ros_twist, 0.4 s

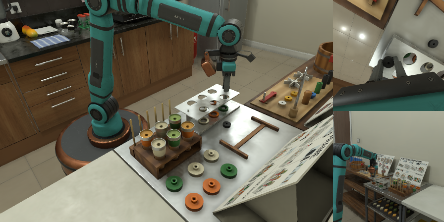R 732 109 86, 1 0 -100, 41 -91 0, 29. Camera 997 -751 570, -46 69 -56, 85 52 -5

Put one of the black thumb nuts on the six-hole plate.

twist: {linear: {x: 0.002, y: 0.000, z: 0.013}, angular: {x: -0.02, y: 0.01, z: -0.01}}
gripper: {position: 0.042}
